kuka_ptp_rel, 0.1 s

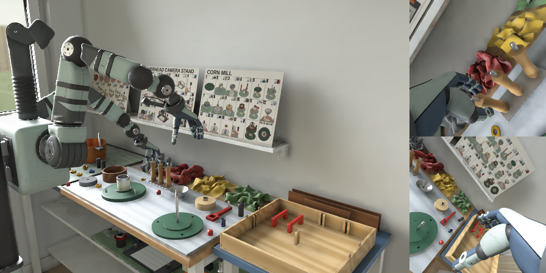R joints 170 -4 -68 115 -54 -31 -23, 369 -425 372, 0 0 -100, 100 0 0, 81, tips 13 -10 103, 18 89 104, 3 89 105, -11 90 102. L joints 123 -4 21 84 18 -1 -2, 623 75 112, 0 0 -100, -100 9 0, 38, tips 13 -15 104, 19 -65 105, 5 -65 105, -8 -34 56. Torso joints 786. Base. Camera -375 -1211 657, 70 66 -25, 68 -73 -1

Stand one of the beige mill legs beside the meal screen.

L: PTP_REL {A1 0.01, A2 0.05, A3 -0.02, A4 0.20, A5 -0.02, A6 0.18, A7 0.01}
L: GRIP(40.1)
